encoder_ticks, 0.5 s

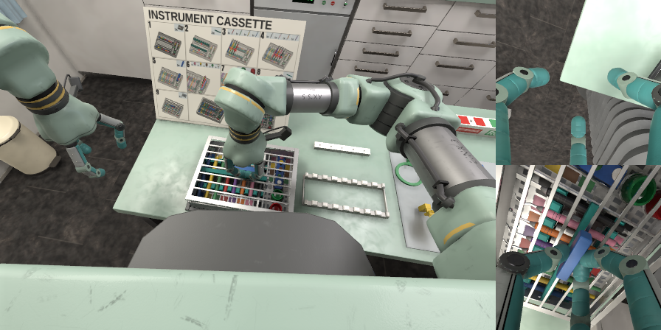R joints 74 11 -84 114 -146 123 70, 370 18 63, 0 0 -100, -98 19 0, 7, tips 0 -18 146, 7 6 143, -3 6 145. L joints 106 71 -104 130 -119 105 -22, 357 331 143, -1 0 -100, 67 -74 0, 69, tips 0 43 147, 37 -21 147, -37 -21 147. Torso joints 420. Base. Head 2 59. Camera 94 5 555, 51 1 -86, 3 -100 0
2892,2177,1094,3350,392,3444,2842,7,0,-18,146,7,6,143,-3,6,145,3250,2852,861,3532,694,3248,1797,69,0,43,147,37,-21,147,-37,-21,147,420,0,0,2048,2068,2718

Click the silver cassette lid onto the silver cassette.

2891,2174,1079,3364,375,3427,2856,12,0,6,133,-12,-7,128,20,-12,123,3249,2852,861,3532,694,3247,1798,69,0,42,147,37,-21,147,-37,-21,147,421,0,0,2048,2067,2717
